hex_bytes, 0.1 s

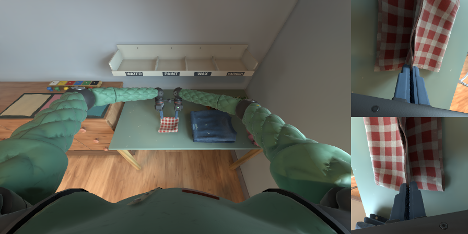R 5 802 614, -10 86 -50, -10 49 86, 3. L -115 802 614, 10 86 -50, -9 -49 -87, 3. Base. Head 0 52. Camera 1620, 0 79 61, 100 0 0

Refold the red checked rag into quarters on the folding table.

7FE82680D824803803F207F27D881E7E38047FFFFF800800800800800
